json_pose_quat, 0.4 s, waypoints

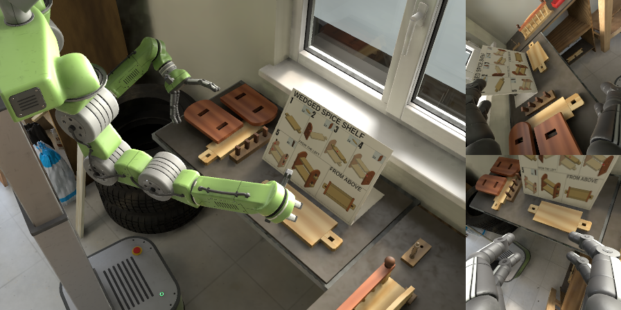R 439 -503 1110, 38 45 -81, 57 -80 -18, 84, tips 18 -53 147, 18 47 147, -18 47 147, -18 -47 147. L 474 12 1060, 21 -80 -56, -79 20 -58, 126, tips 18 91 135, 18 -91 135, -18 -91 135, -18 91 135. Base. Camera -65 -1138 2201, 34 58 -74, 85 -53 -3
{"right": {"position": [0.439, -0.503, 1.110], "rotation": [0.171, -0.914, -0.263, -0.258], "gripper": 0.084, "thumb": [0.018, -0.053, 0.147], "index": [0.018, 0.047, 0.147], "middle": [-0.018, 0.047, 0.147], "ring": [-0.018, -0.047, 0.147]}, "left": {"position": [0.474, 0.012, 1.060], "rotation": [0.125, 0.444, -0.764, 0.452], "gripper": 0.126, "thumb": [0.018, 0.091, 0.135], "index": [0.018, -0.091, 0.135], "middle": [-0.018, -0.091, 0.135], "ring": [-0.018, 0.091, 0.135]}, "base": [0.000, 0.000, 0.000]}

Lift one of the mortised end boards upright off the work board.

{"right": {"position": [0.507, -0.523, 1.142], "rotation": [0.182, -0.903, -0.305, -0.243], "thumb": [0.018, -0.050, 0.147], "index": [0.018, 0.049, 0.146], "middle": [-0.018, 0.049, 0.146], "ring": [-0.018, -0.049, 0.146]}, "left": {"position": [0.491, 0.035, 1.040], "rotation": [0.007, 0.126, -0.897, 0.423]}}
